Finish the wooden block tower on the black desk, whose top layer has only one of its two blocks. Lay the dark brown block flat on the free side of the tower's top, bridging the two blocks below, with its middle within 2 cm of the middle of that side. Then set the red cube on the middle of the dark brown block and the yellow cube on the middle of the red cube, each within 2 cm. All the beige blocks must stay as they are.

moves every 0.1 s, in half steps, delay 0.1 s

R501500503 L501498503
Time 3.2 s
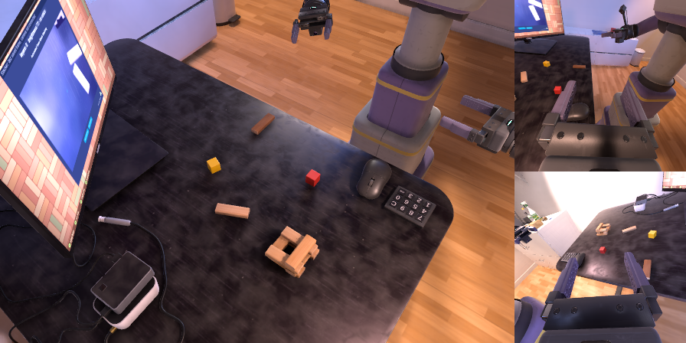C552 R526630452480509402405523522068e577590500 L585625382430507571571501571068e640583383

R496500499
R486504488498504499500e490506498
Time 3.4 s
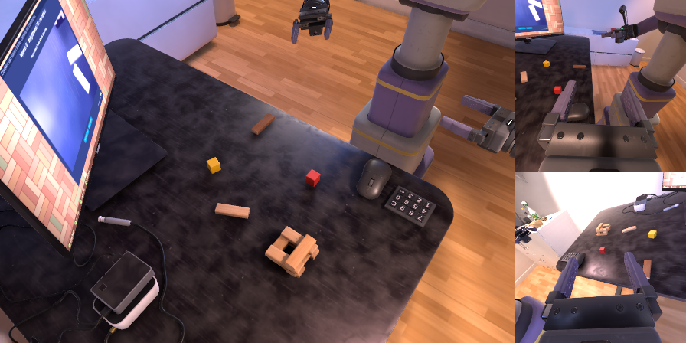C552 R526630452480509402405523522068e577590500 L585625382430507571571501571068e640583383

R468514468498510499500e476512495
R448526447499516497500e461518489
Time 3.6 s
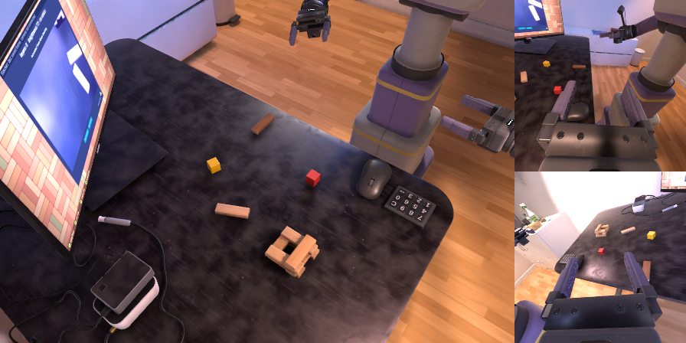C552 R523631449478508403406524524068e576590500 L585625382430507571571501571068e640583383

R437538431503520493500e448522485
R436552424513522490500e438522482
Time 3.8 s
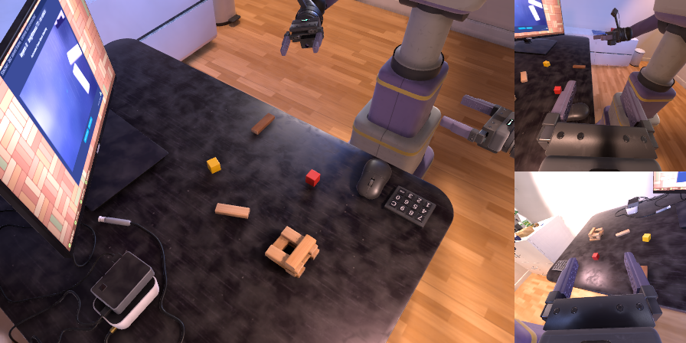C552 R517634442471508405408525530068e572593499 L585625382430507571571501571068e640583383

R440568428527522487500e431518479
R447582440538520485500e427512479
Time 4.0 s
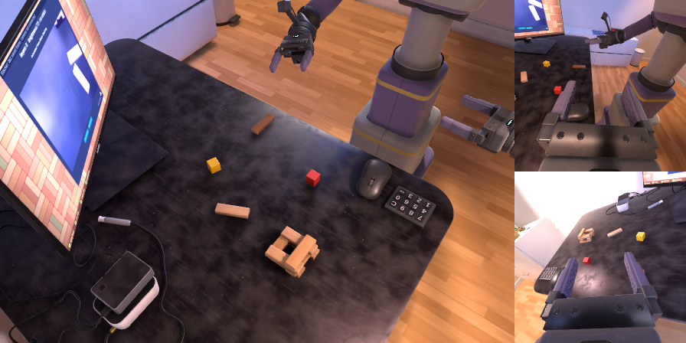C552 R510641433464515408412527539068e565595496 L585625382430507571571501571068e640583383

R455590462548516487500e425508478
R461590491556512488500e430502480
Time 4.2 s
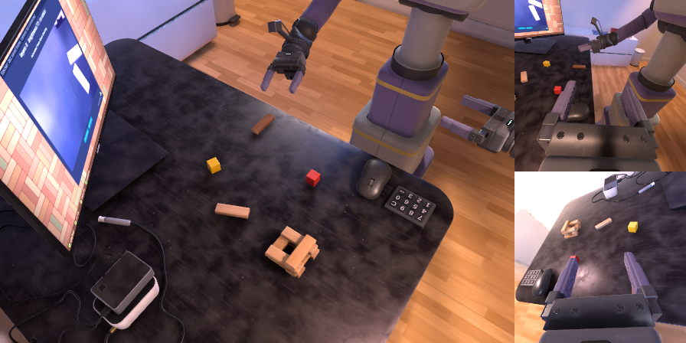C552 R504651426459531414416525549068e557597493 L585625382430507571571501571068e640583383

R466582514559510492500e438496483
R468564530553508496500
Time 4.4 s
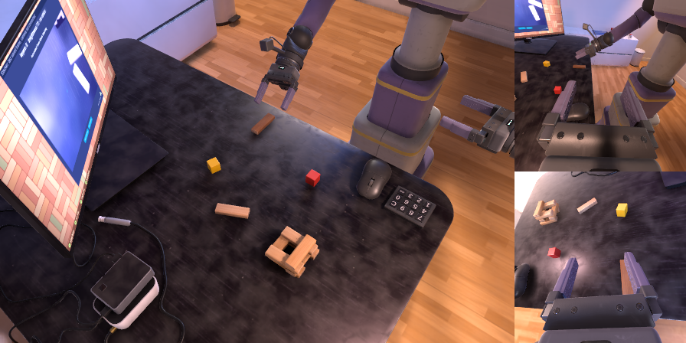C552 R500660426458550425419516556068e549597491 L585625382430507571571501571068e640583383

R475544535541506499500
R485526526528504500500
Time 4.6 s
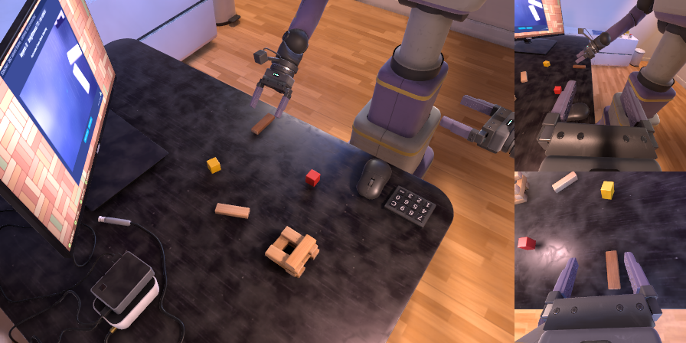C552 R496667429456564437421506561068e543597489 L585625382430507571571501571068e640583383

R493510512
hold
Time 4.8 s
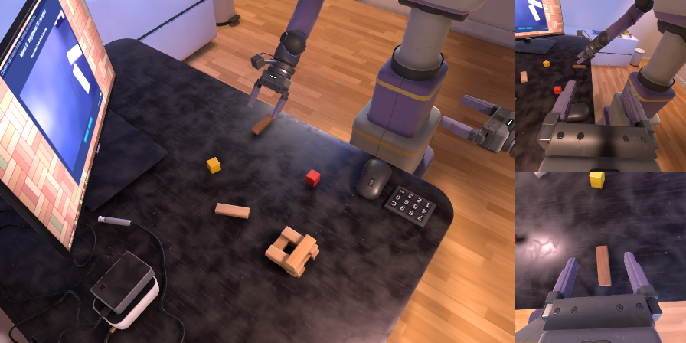C552 R495669432455569443421500562068e541596489 L585625382430507571571501571068e640583383

hold
hold
hold
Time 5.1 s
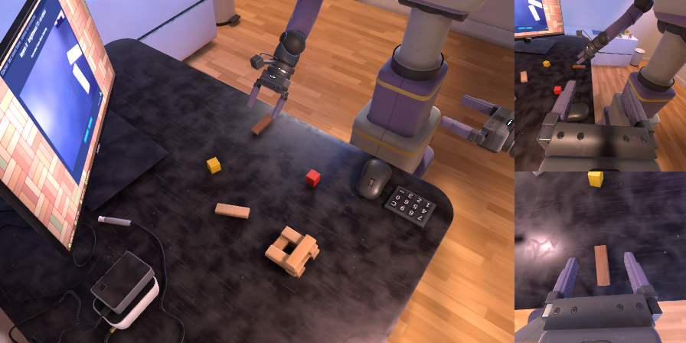C552 R495669432455569443421500562068e540596489 L585625382430507571571501571068e640583383

hold
R501498503
hold
hold
R502498501
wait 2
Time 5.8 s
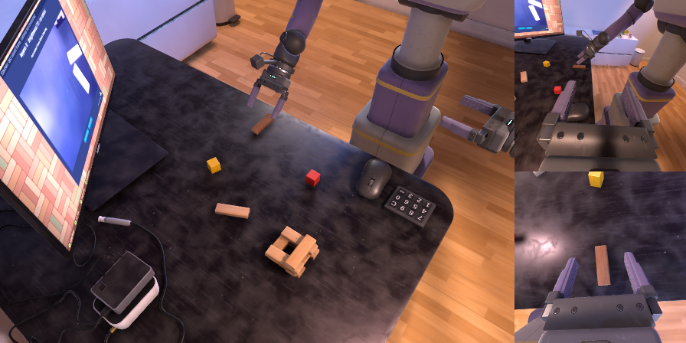C552 R495669432455569443421500562068e540596489 L585625382430507571571501571068e640583383

R501498503e492504510 Le507504499
Re490508515 Le514508497
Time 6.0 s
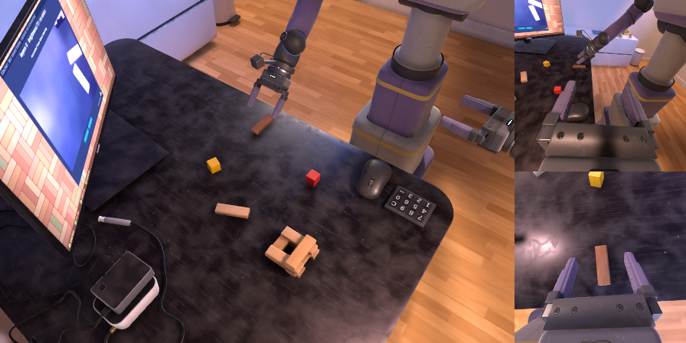C552 R495669432455569443421500562068e540596489 L585625382430507571571501571068e640583383

Re489510517 Le515508495
Re489510517 Le515508495
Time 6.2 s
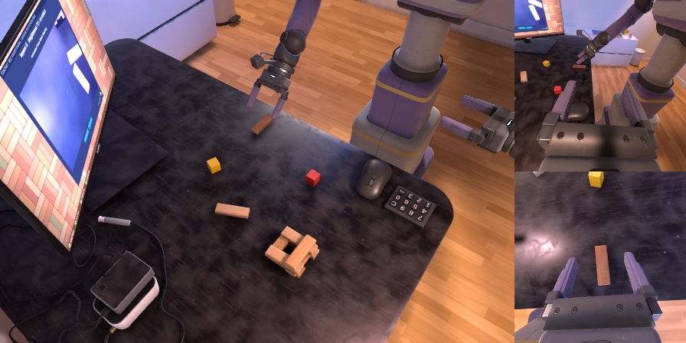C552 R495669432455569443421500562068e539597491 L585625382430507571571501571068e642584383

Re486512518 L500496500e517510496
Re486512518 Le519512497
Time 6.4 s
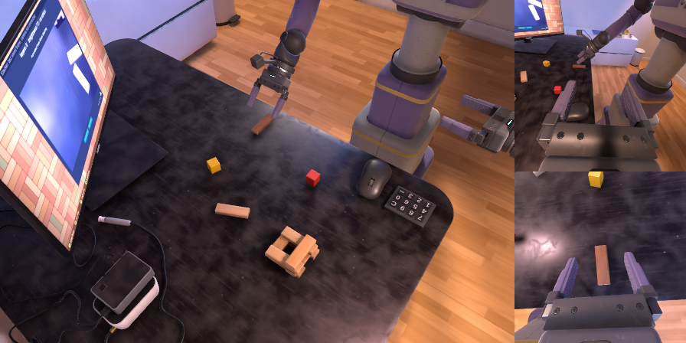C552 R495669432455569443421500562068e538598493 L585625382430507571571501570068e644585382

Re485514520 L501498503e519512495
Re483514521 Le520514493
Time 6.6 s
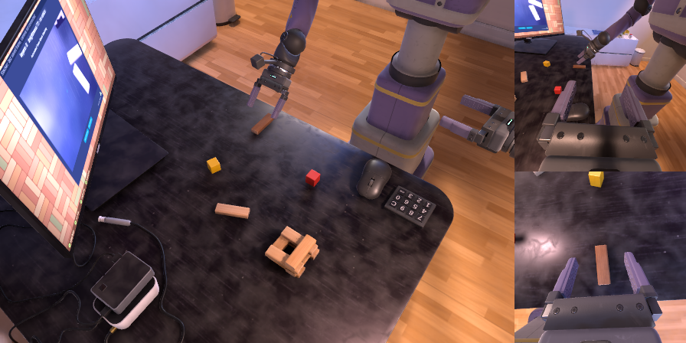C552 R495669432455569443421500562068e536599495 L585625382430507571571501571068e646586382

Re481516520 Le520514493
Re482516519 Le520514493
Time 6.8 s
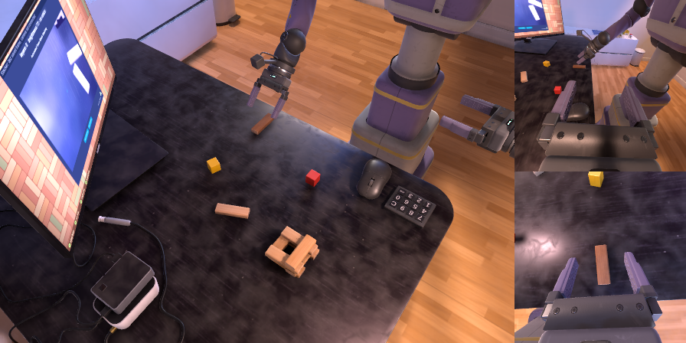C552 R495669432455569443421500562068e535601498 L585625382430507571571501571068e649587381

Re482518519 Le517516494
Re482518519 Le517516494
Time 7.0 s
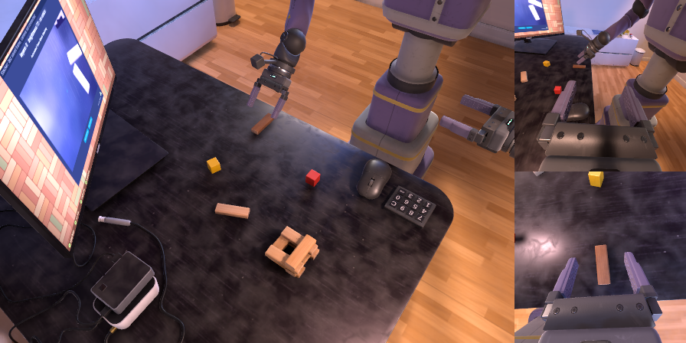C552 R495669432455569443421500562068e533602500 L585625382430507571571501571068e651589381

Re481518516 Le516516493
Re481516514 Le516514493
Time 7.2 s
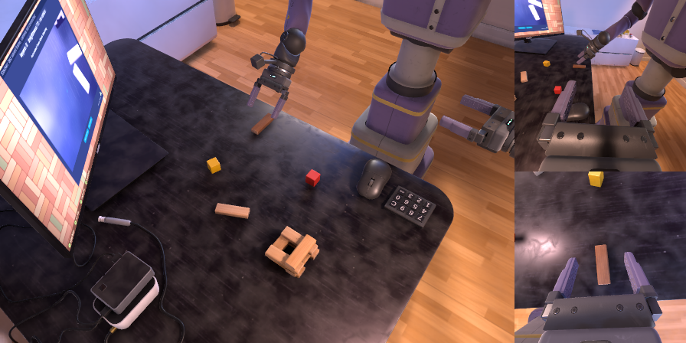C552 R495669432455569443421500562068e531604503 L585625382430507571571500571068e653590380

Re482516512 Le513514494
Re482516512 Le511514494
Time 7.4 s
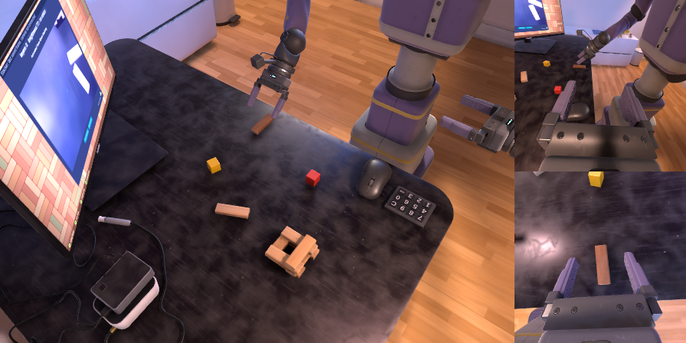C552 R495669432455569443421500562068e529606504 L585625382430507571571501571068e655592379

Re483516510 Le511514494
R499498502e481514510 Le511514494
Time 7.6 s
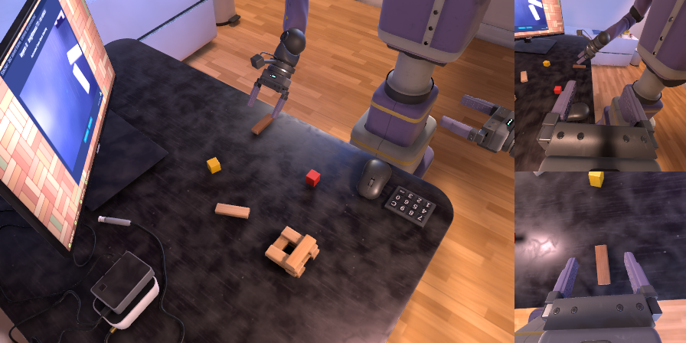C552 R495669432455569443421500562068e527608506 L585625382430507571571500571068e657593378

Re481514510 Le509514495
Re482514508 Le509512495
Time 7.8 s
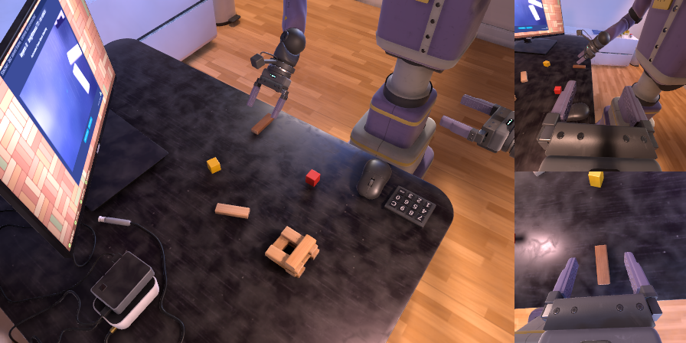C552 R495669432455569443421500562068e525609507 L585625382430507571571500571068e658594378

Re481514505 Le507512494
Re481512505 Le507512494
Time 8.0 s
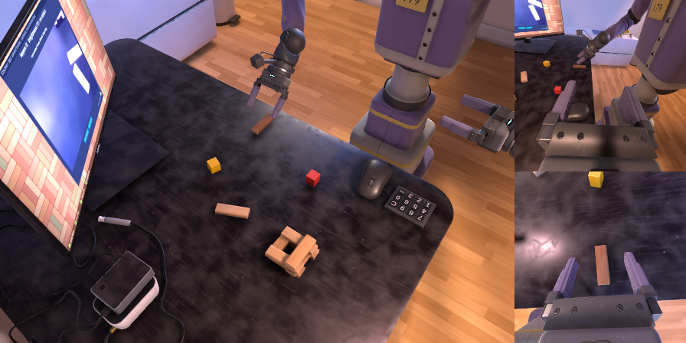C552 R495669432455569443421500562068e523611508 L585625382430507571571500571068e659595377

Re480512503 Le506510496
Re480510503 Le504510495
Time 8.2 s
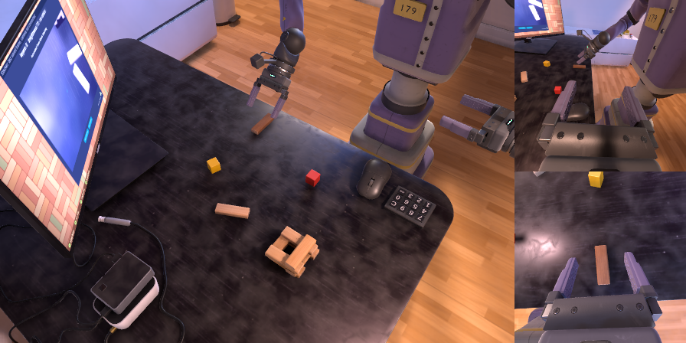C552 R495669432455569443421500562068e521612509 L585625382430507571571500571068e660596377

Re480508501 Le503510497
Re483506500 Le501508496
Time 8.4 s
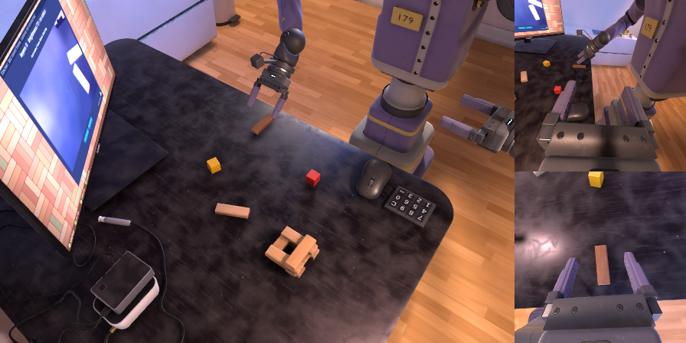C552 R495669432455569443421500562068e519613510 L585625382430507571571500571068e661597376

hold
R501502503e490504498 Le501508498
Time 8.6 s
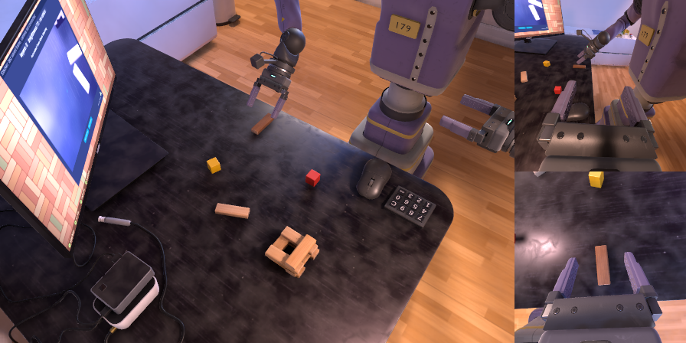C552 R495669432455569443421500562068e517613510 L585625382430507571571500571068e661597376

Re491504496 L503502503
Re493504497 Le501508498
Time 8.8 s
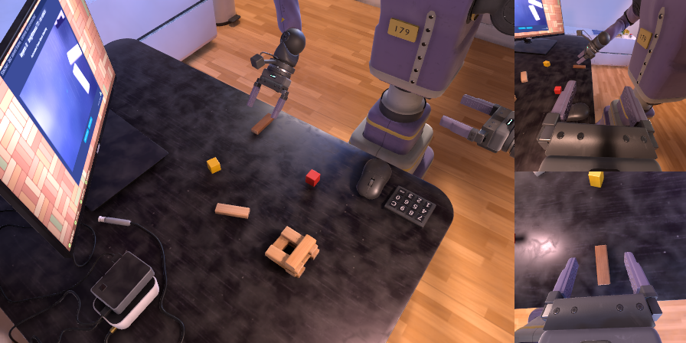C552 R495669432455569443421500562068e516613510 L585625382430507571571500571068e661597376

hold
hold
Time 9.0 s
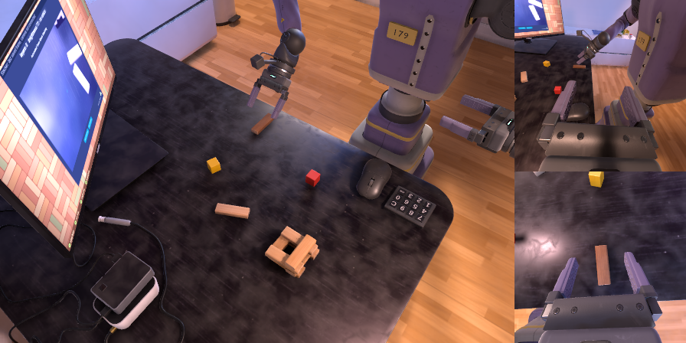C552 R495669432455569443421500562068e515614510 L585625382430507571571501571068e661598376

Re496502499 Le498506499
hold
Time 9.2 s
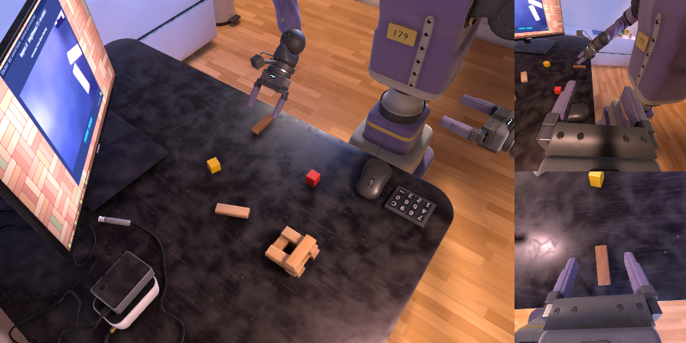C552 R495669432455569443421500562068e515614510 L585625382430507571571501571068e661598376

hold
hold
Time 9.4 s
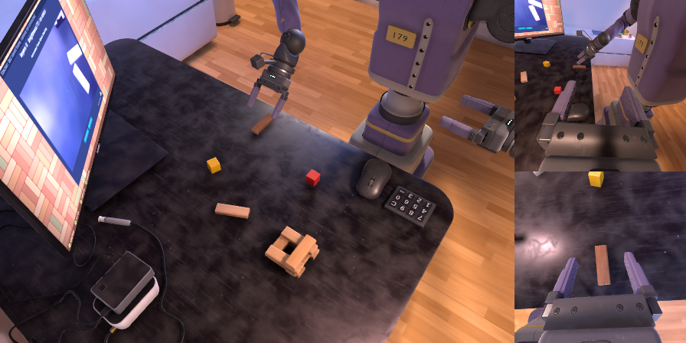C552 R495669432455569443421500562068e515614510 L585625382430507571571500571068e661598376

hold
R501518503500500500484
R501536503
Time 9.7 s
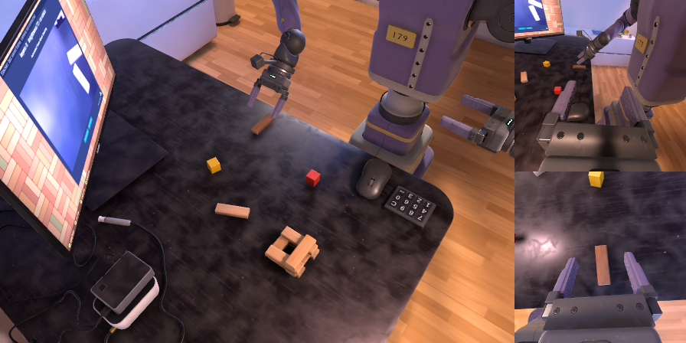C552 R495669432455569443421500562068e515614510 L585625382430507571571501571068e661598376

R499538502
R501534503
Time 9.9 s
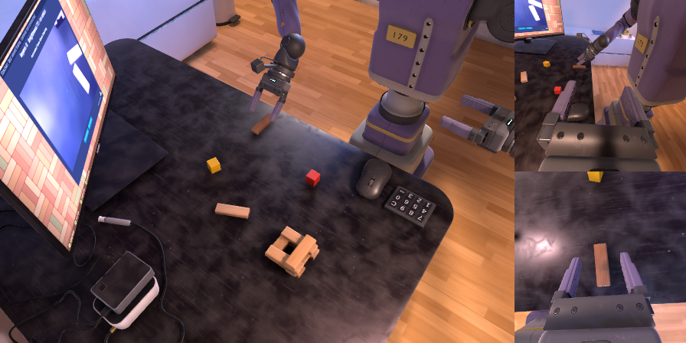C552 R495673432455569443421500562052e516617510 L585625382430507571571500571068e661598376

R503526503
R504518501
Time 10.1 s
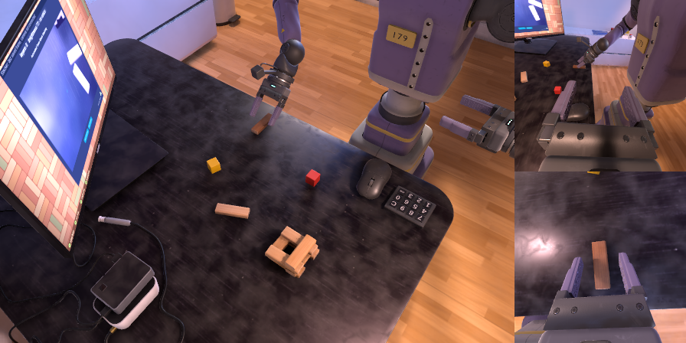C552 R495677432455569443421500562052e517620509 L585625382430507571571500571068e661598376

hold
hold
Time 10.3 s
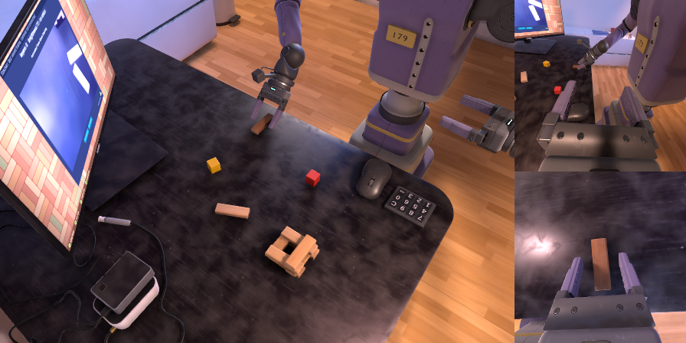C552 R495680432455569443421500562052e518622509 L585625382430507571571500571068e661598376

hold
R501500503500500500460
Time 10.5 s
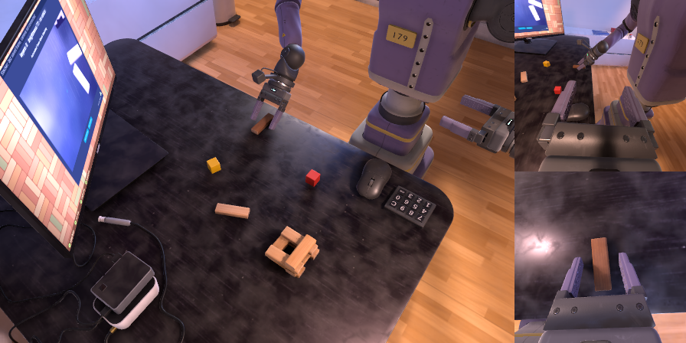C552 R495680432455569443421500562052e518622509 L585625382430507571571500571068e661598376

R501500503500500500460
R501498503500500500460
R501498503500500500460
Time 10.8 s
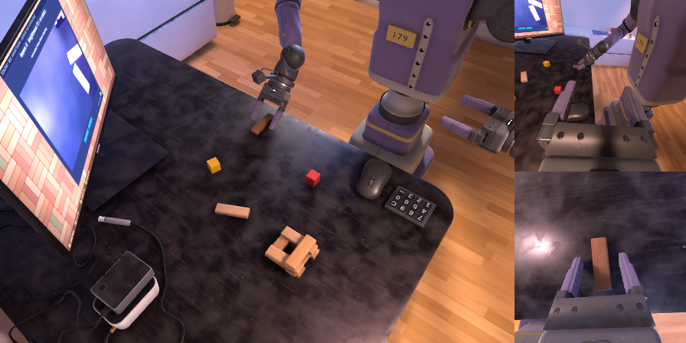C552 R495680432455569443421500562048e518622509 L585625382430507571571500571068e661598376

R499498502500500500466
hold
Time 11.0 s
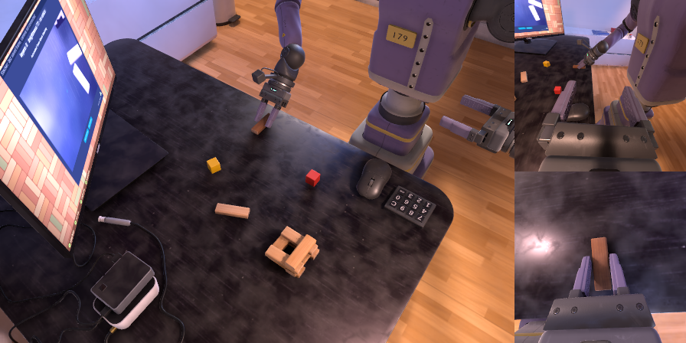C552 R495680432455569443421500562023e518622509 L585625382430507571571500571068e661598376

hold
hold
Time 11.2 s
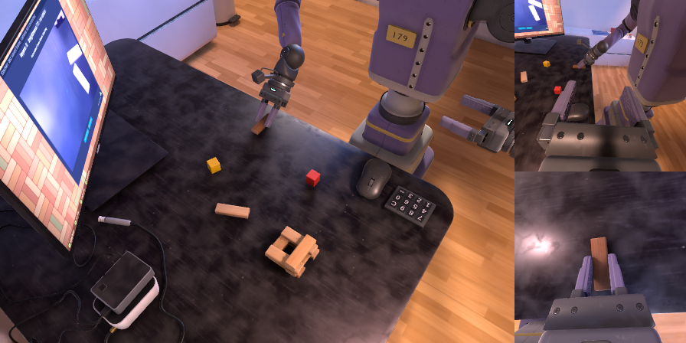C552 R495680432455569443421500562023e518622509 L585625382430507571571500571068e661598376

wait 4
R501500503
R500500504
hold
hold
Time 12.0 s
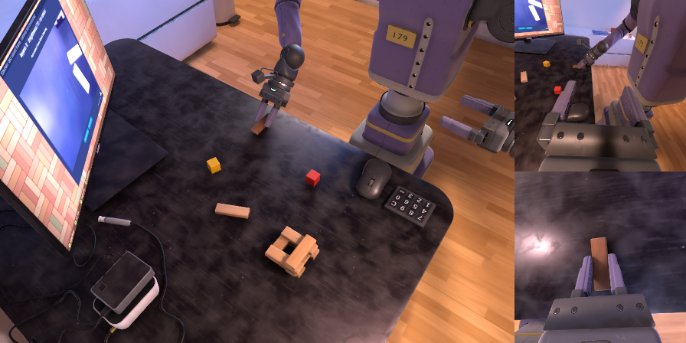C552 R495680432455569443421500562023e518622509 L585625382430507571571500571068e661598376

hold
R502484494
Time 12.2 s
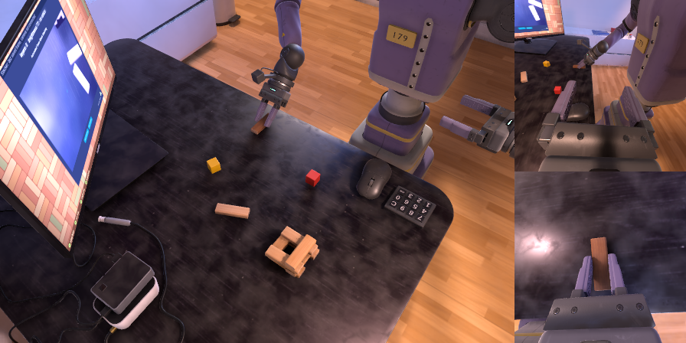C552 R495680432455569443421500562023e518622509 L585625382430507571571500571068e661598376

R502468484
R505464457e484516474
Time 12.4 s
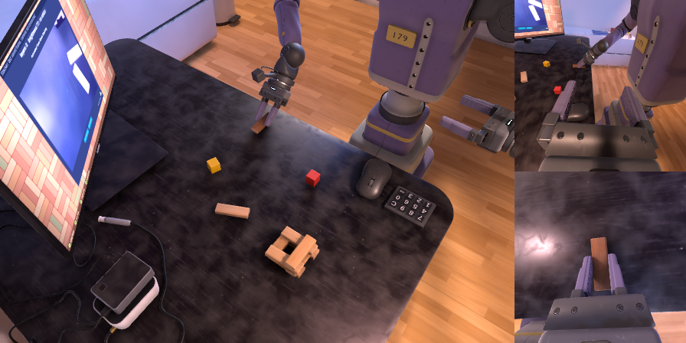C552 R495677431455569443421500562023e517621509 L585625382430507571571500571068e661598376

R506466427e491554453
R509470409
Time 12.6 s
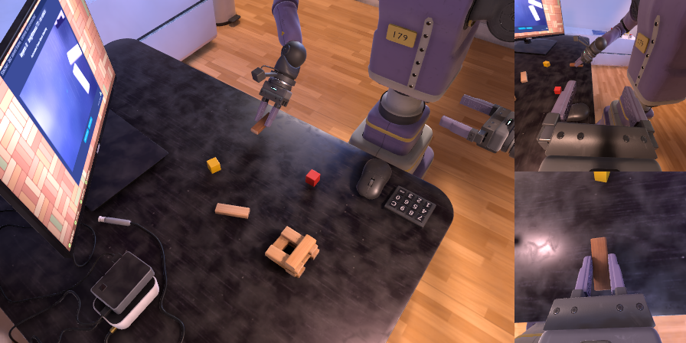C552 R495674424455569443422500562023e515622506 L585625382430507571571501571068e661598376

R513474399500498500500
R512478395
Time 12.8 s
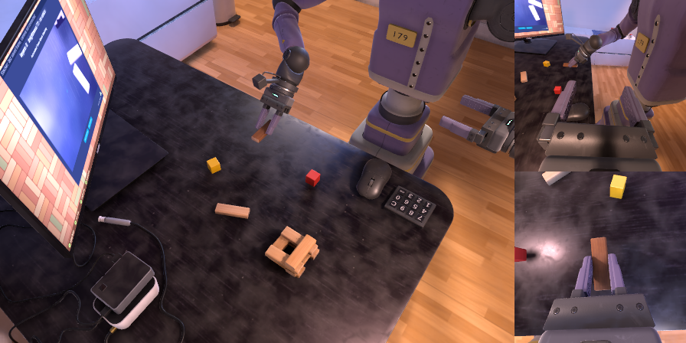C552 R496671414455569444422500562023e515631499 L585625382430507571571500571068e661598376

R512480395498498499500
R512480395
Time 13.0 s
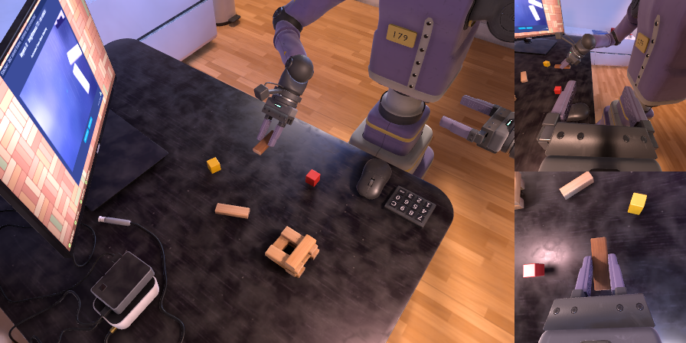C552 R497669402455569443421500562023e515639488 L585625382430507571571500571068e661598376

R512482395498498499500
R512484395
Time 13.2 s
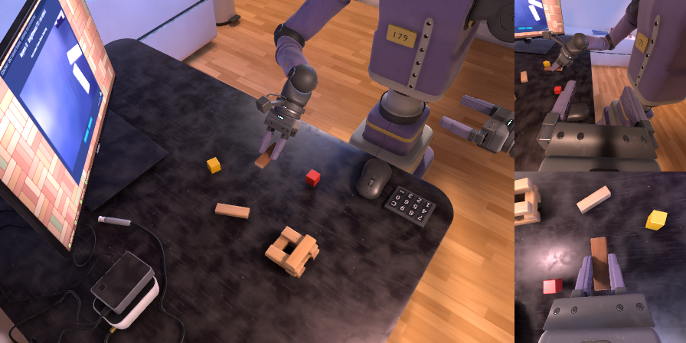C552 R499667390456569443421500561023e515643475 L585625382430507571571500571068e661598376

R512486395497498501500e521504390
R512486395e524494393
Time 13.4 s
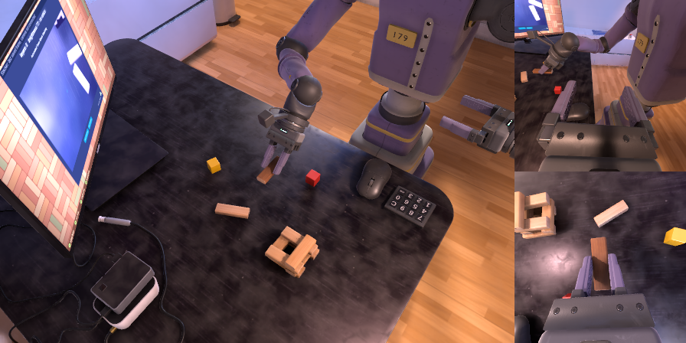C552 R500665378456569443421500561023e516645463 L585625382430507571571500571068e661597376

R513488398e525480396
R513490399500498500500e528470399
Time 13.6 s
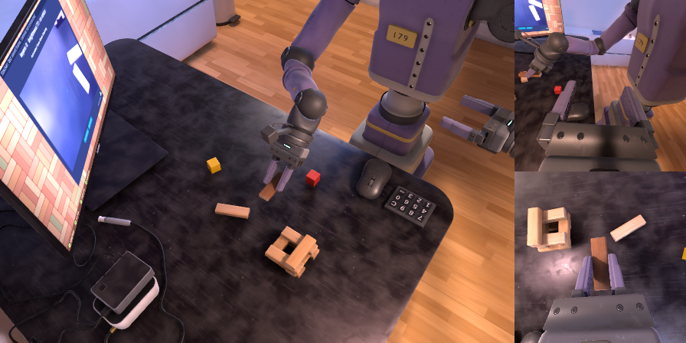C552 R501664366456569443420500560023e519644451 L585625382430507571571500571068e662597376

R511492403
R510496416
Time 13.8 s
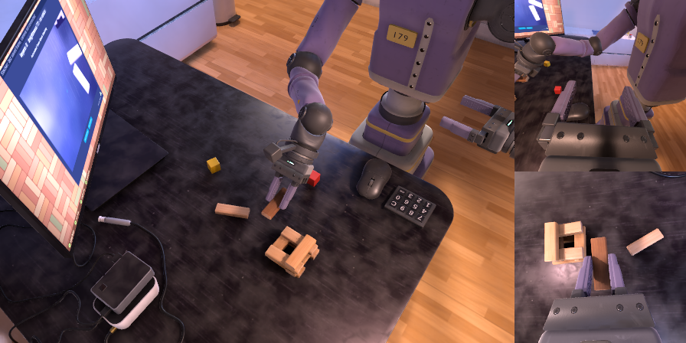C552 R503663354457570443420500560023e522641440 L585625382430507571571500571068e662597376

R508500432
R506504453
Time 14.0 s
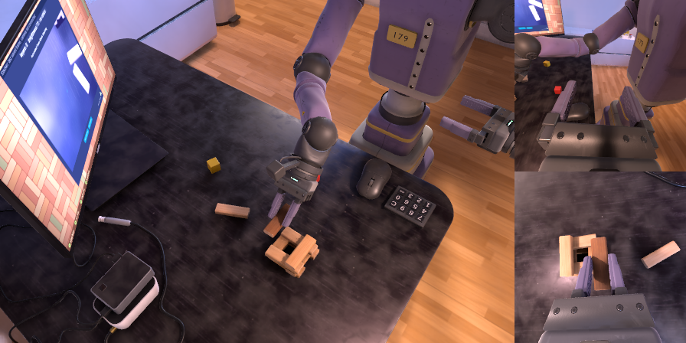C552 R504663345457570443420499560023e526636430 L585625382430507571571500571068e662597376

R505506472
R504504491
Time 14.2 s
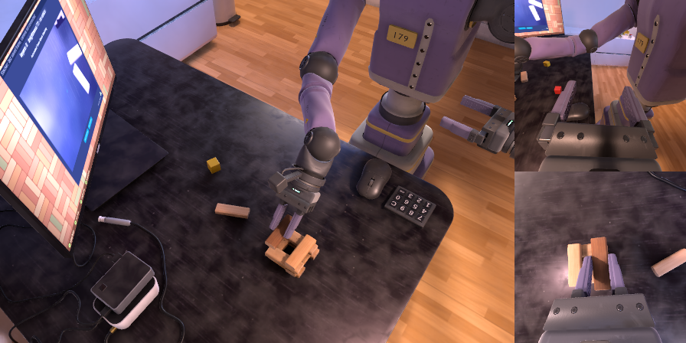C552 R504664340457569442420500560023e529632424 L585625382430507571571500571068e662597376

hold
hold
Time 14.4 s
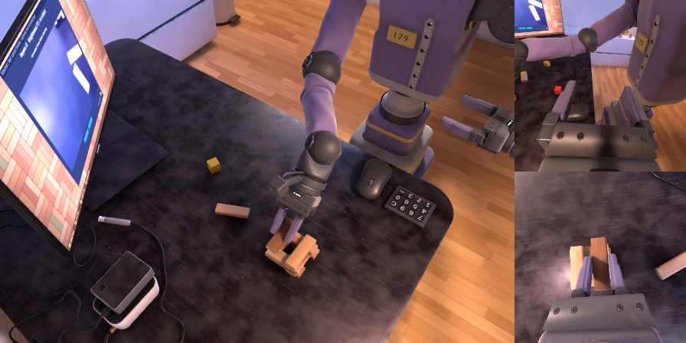C552 R504664339457569442420500560023e530630423 L585625382430507571571500571068e662597376

hold
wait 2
R500506504
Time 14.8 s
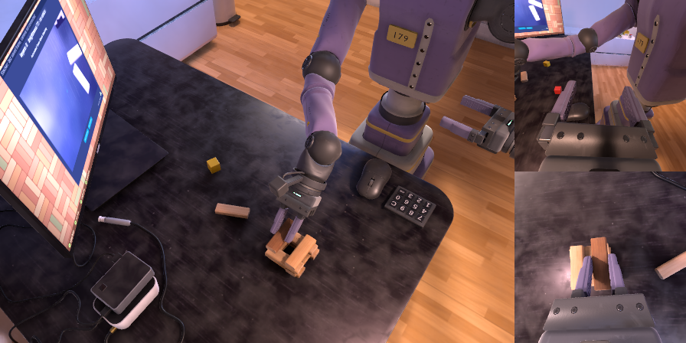C552 R504665339457569442420500560023e530630423 L585625382430507571571500571068e662597376

R500516504
R500518504
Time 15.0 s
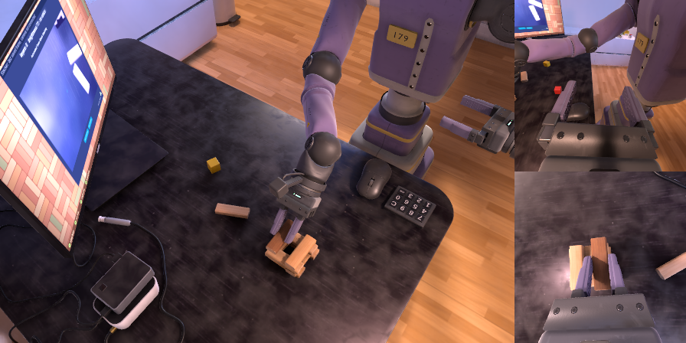C552 R504666339457569442420500560023e530630423 L585625382430507571571500571068e662597376

R500514506
R500510506
